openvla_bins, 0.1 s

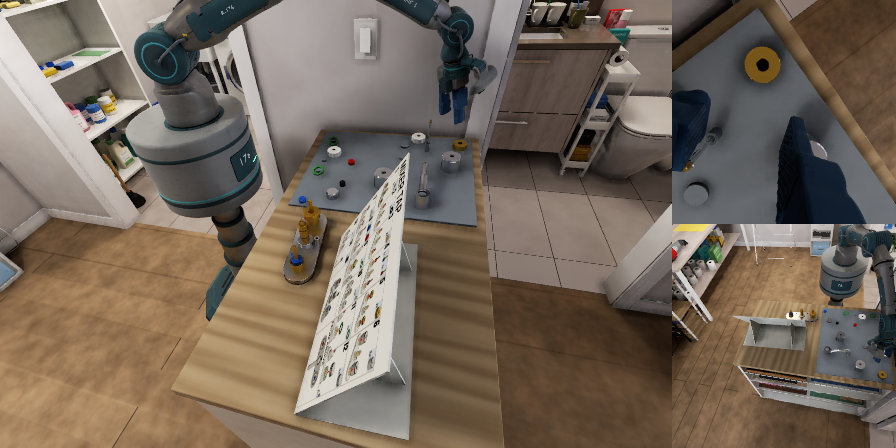R 362 -315 953, 29 67 69, 37 58 -72, 54. Base. Camera 615, -8 -71 -70

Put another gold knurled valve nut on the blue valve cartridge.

134 131 136 128 128 128 152 128 128 128
